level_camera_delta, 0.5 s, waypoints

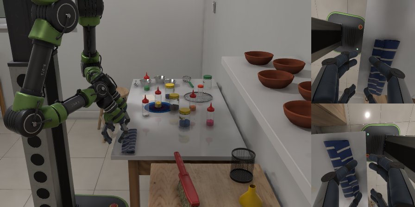R -189 686 1287, -4 100 0, -100 -4 -1, 26, tips 0 -22 146, 12 21 147, -12 21 147. L -189 684 1407, -4 100 0, 100 4 1, 26, tips 0 22 146, 12 -21 146, -12 -21 147. Base. Camera 728, 0 37 93, 100 1 0

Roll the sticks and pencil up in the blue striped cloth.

R499490501500500498501t500499500i500500500m500500500 L501490501500500498501t500500500i500500500m500500499 B500500500
